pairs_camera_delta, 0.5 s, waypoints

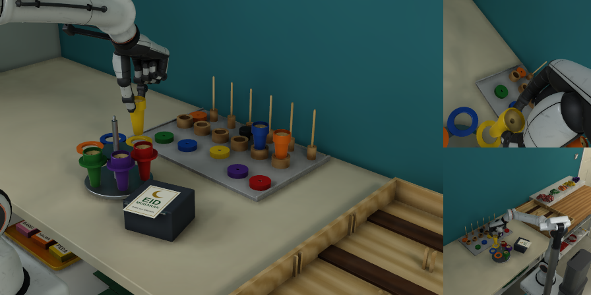R -206 -117 1536, 0 88 47, 29 -45 85, 23, tips 22 37 176, 22 97 177, 9 64 89, -15 61 79, -31 60 72. Base. Camera 779, 0 -90 -44

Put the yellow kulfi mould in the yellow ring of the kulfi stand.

position x=+0 y=+60 z=+30 rotation rx=+0.2 ry=+0.2 rz=+0.0 grip=-16 thumb thumb_x=+0 thumb_y=+14 thumb_z=-4 index index_x=+2 index_y=-15 index_z=-4 middle middle_x=+0 middle_y=+0 middle_z=+0 ring ring_x=+0 ring_y=+0 ring_z=+0 little little_x=+1 little_y=+0 little_z=+0 | base forward=+0 left=+1 turn_left=+0.0
